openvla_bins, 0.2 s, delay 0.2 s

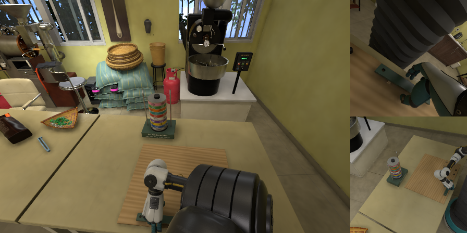R -66 428 620, 0 78 62, -10 62 -78, 50, tips 15 14 124, 24 80 125, 6 80 125, -10 40 66, -21 39 60. Base. Head -62 38. Camera 748, 0 -78 -62

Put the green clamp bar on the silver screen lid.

128 128 128 128 128 128 107 128 130 128 128 126 128 128 126 128 128 128 128 128 128 128 128 128 128 128 128
